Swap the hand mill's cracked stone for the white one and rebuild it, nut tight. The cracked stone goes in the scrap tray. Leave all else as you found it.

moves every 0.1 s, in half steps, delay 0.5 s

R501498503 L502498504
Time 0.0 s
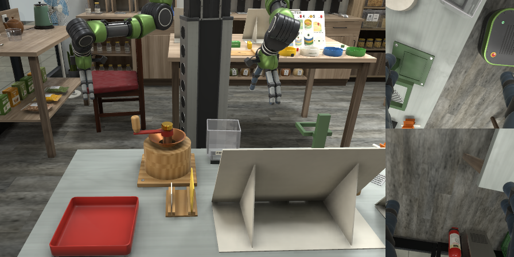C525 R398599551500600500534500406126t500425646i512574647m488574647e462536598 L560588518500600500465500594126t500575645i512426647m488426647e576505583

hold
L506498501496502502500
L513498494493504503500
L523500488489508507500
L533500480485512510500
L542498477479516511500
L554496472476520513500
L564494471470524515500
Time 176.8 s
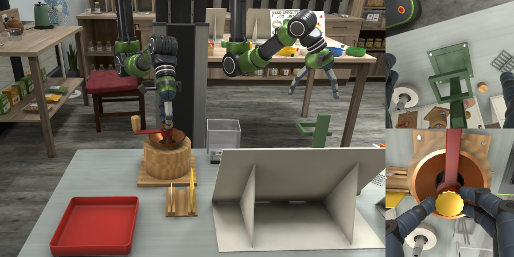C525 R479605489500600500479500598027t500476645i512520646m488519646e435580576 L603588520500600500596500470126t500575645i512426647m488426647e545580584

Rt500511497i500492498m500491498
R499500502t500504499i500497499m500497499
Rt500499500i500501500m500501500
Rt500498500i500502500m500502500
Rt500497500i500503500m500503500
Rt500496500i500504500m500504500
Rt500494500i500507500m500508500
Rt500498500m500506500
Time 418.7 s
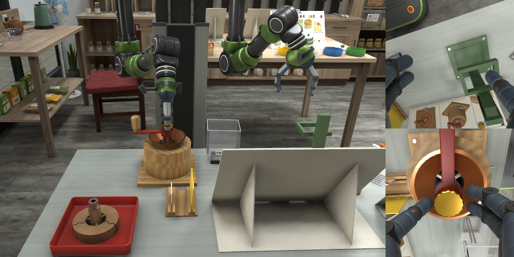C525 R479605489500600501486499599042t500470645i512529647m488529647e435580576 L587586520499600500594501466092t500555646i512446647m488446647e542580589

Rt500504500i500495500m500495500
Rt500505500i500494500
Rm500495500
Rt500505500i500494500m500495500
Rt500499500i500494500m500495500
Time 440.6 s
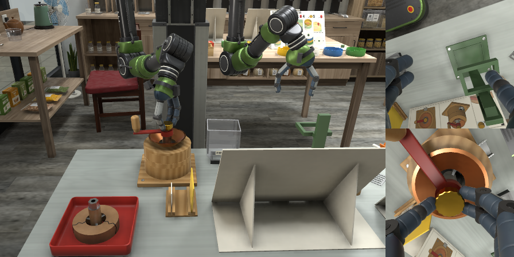C525 R479605489501600500552500585027t500476645i512520646m488521646e440579571 L587586519499600500594501466092t500555646i512446647m488446647e542580589

R498498503502512501500t500512497i500492498m500492498
Rt500504499i500497499m500497499
Rt500499500i500501500m500501500
Rt500498500i500502500m500502500
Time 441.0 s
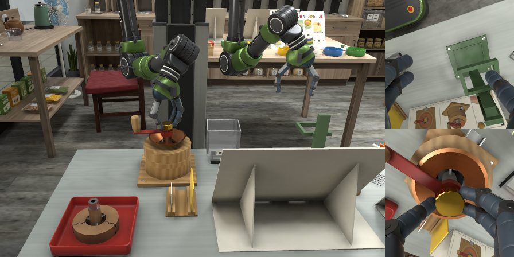C525 R479605489501600500577500563027t500476645i512520646m488520646e443578566 L587586519499600500594501466092t500555646i512446647m488446647e542580589

Rt500497500i500503500m500503500
Rt500496500i500504500m500504500
Rt500495500i500506500m500506500
Rt500497500i500505500
Rt500499500i500504500
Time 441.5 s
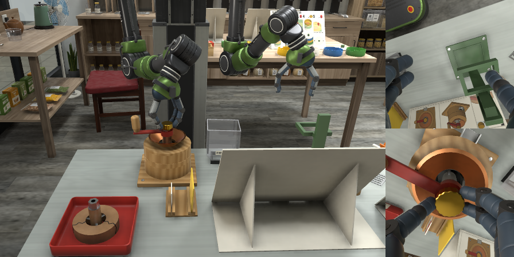C525 R479605489501600500582500557029t500475645i512521646m488521646e444578565 L587586519499600500594501466092t500555646i512446647m488446647e542580589

hold
R499498502500496500500
R499498502500478500500
R499500502498452499500
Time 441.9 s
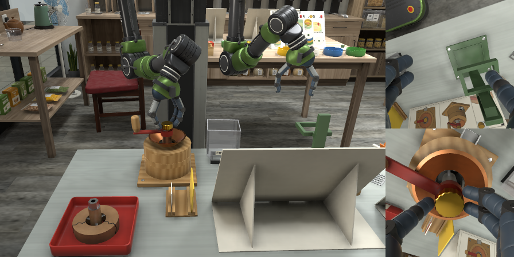C525 R479605489500600500582499557037t500471646i512525646m488526646e444578565 L587586520499600500594501466092t500555646i512446647m488446647e542580589

R499500502498420499500
R499498502498394499500
R499498502498378499500
R499498502498376499500
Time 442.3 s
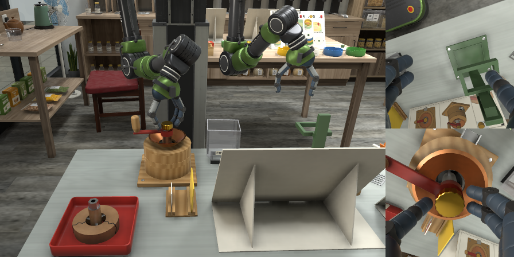C525 R479605489500600500581499558042t500470646i512529646m488529646e444578565 L587586520499600500594501466092t500555646i512446647m488446647e542580589

R499498502498390499500
R499498502497414498500
R499498502497446498500
R499500502
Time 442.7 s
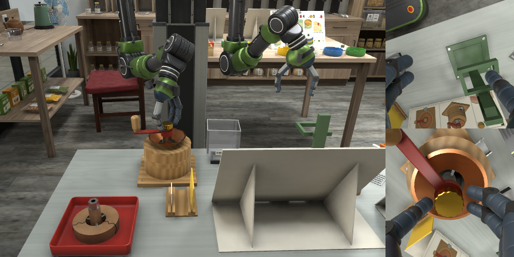C525 R479605489500600501545499589042t500470646i512529646m488529646e441579570 L587586520499600500594501466092t500555646i512446647m488446647e542580589

hold
R499500502500498500500
hold
hold
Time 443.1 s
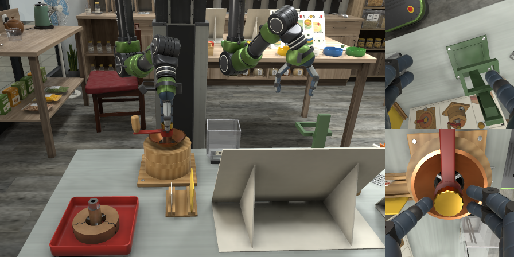C525 R479605489500600501486499599042t500470646i512529646m488529646e436580575 L587586520499600500594501466092t500555646i512446647m488446647e542580589

Rt500504500i500496500m500496500
Rt500505500i500495500m500495500
Rt500505500
Rt500505500i500495500m500495500
Rt500500499i500495500m500495500
